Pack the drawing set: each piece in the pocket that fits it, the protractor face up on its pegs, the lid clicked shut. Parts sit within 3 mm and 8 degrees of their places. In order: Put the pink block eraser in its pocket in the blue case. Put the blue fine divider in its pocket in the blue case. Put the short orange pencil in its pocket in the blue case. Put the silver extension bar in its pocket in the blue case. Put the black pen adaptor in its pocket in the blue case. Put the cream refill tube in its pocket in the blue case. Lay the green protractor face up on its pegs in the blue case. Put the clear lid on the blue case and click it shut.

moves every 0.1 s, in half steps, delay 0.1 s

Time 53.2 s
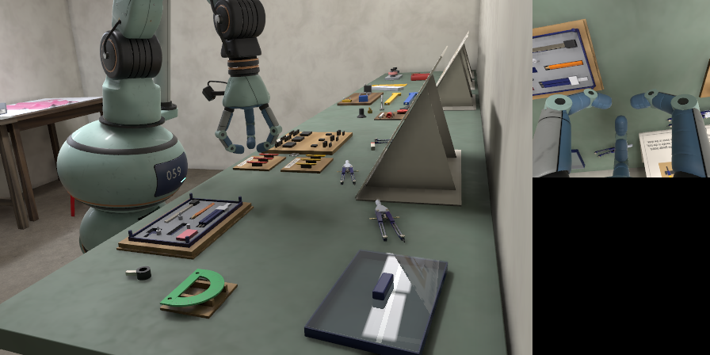C517 R488554475500600500586499550029t500477632i520511632m480511633e454426521

R440498385499468503500
R442500386498468501500
R444502384498466501500
R446502383498466501500
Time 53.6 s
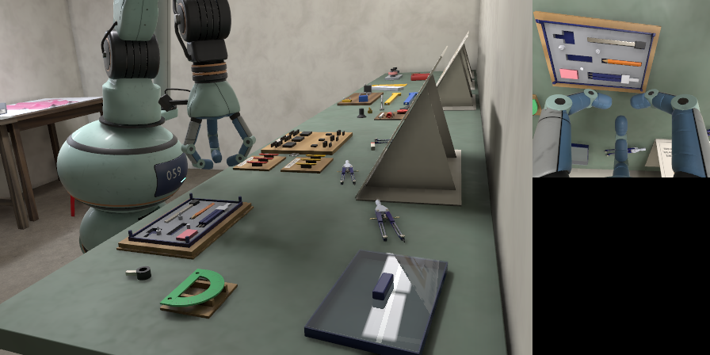C517 R474553450500600501572499570029t500477632i520511632m480511633e450431508

R446502385498468501500
R444502386498468501500
R445502387498468501500
R448508391498470501500
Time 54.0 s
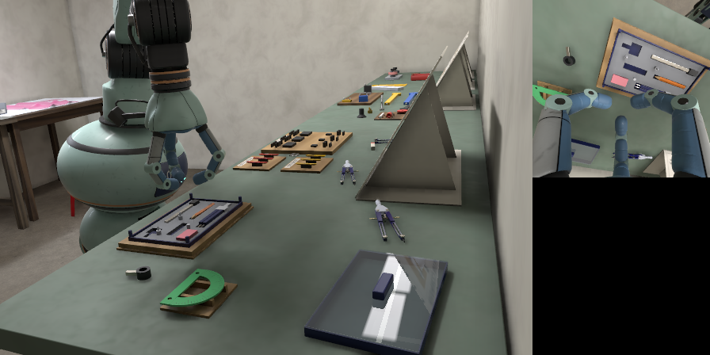C517 R462554425500600501553499585029t500477632i520511632m480511633e446441494

R455520399498472501500
R467542424498480501500
R478558452498488501500
R491552478
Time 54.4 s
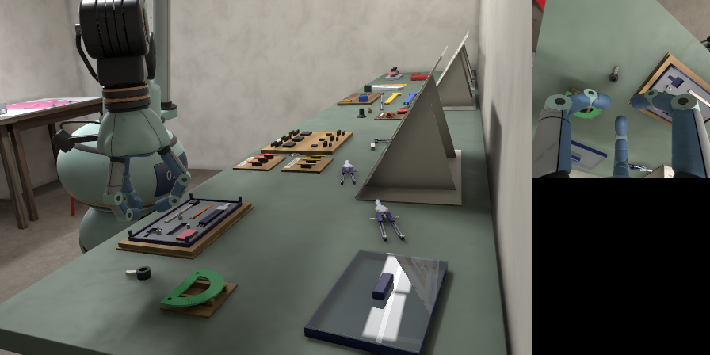C517 R452558404500600501535499594029t500477632i520511632m480511633e441455480

R500534494
R503516501
R503506501
hold
